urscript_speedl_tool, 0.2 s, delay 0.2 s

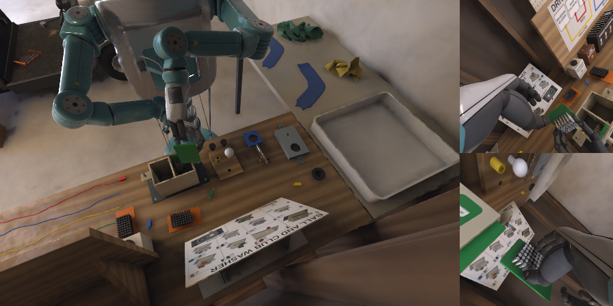R -143 640 392, 11 5 -99, 99 -4 10, 42, tips 15 18 124, 21 75 125, 4 75 125. L -140 499 378, 0 100 0, -15 0 99, 34, tips 15 -22 125, 21 -71 125, 4 -72 125. Base. Camera 863, 0 86 51, 100 0 0

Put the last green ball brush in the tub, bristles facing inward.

speedl(in_tool([0.001, -0.001, -0.002, -0.02, -0.01, 0.00]), a=5) # right
rq_move(183) # right
set_thumb([0.000, 0.000, 0.000]) # right
set_index([0.000, 0.000, 0.000]) # right
set_middle([0.000, 0.000, 0.000]) # right
speedl(in_tool([0.000, 0.000, 0.000, 0.00, 0.00, 0.00]), a=5) # left
rq_move(164) # left
set_thumb([0.000, 0.000, 0.000]) # left
set_index([0.000, 0.000, 0.000]) # left
set_middle([0.000, 0.000, 0.000]) # left
set_base([0.000, 0.000, 0.00])
